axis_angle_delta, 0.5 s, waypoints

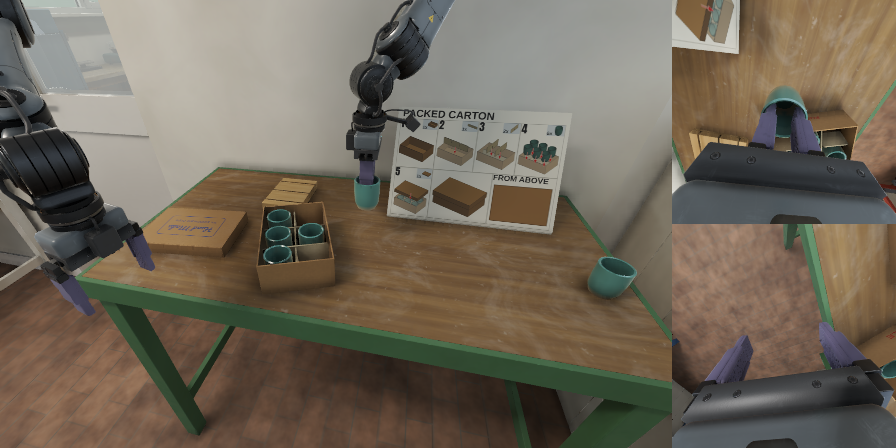R 227 -199 133, 0 0 -100, -73 69 0, 94. L 97 292 163, 0 0 -100, 87 -50 0, 24. Base. Camera 679 31 484, -78 25 -57, 32 95 -2

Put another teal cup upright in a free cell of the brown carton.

right position: 0.0 0.0 0.0
left position: -4.9 -10.7 -0.1; gripper: 3.1
base: 0.0 0.0 0.0
